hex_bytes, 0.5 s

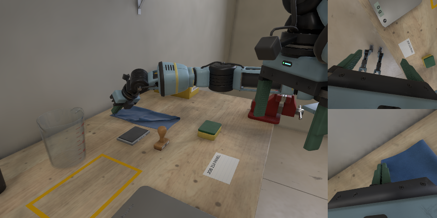R -207 376 843, -57 75 33, 68 21 70, 2. L 212 165 327, 0 100 0, -26 0 97, 110. Camera 403, 1 40 92, 100 -2 0

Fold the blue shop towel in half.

800800800800800800DE1800800800800800800000
